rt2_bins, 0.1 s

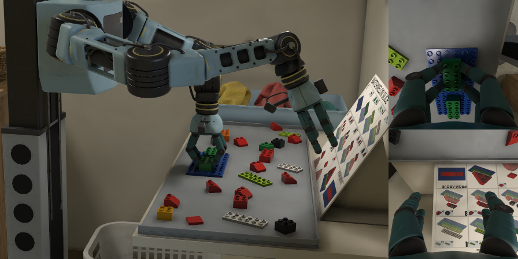R 662 -248 176, 48 0 -88, 0 100 0, 112, tips 19 -66 131, 19 66 131, -19 66 131, -19 -66 131. L 378 -45 33, 1 -1 -100, -100 5 -1, 18, tips 19 14 130, 19 -20 131, -19 -19 131, -19 16 130. Base. Camera 552 -1675 559, -12 96 -26, 99 13 3

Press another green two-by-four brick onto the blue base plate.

0 128 128 128 128 128 128 0 128 128 128 128 128 128 128 128 128 128 128 128 128 128 128 128 128 128 249 128 128 128 128 128 128 128 128 128 128 128 128 128 128 128
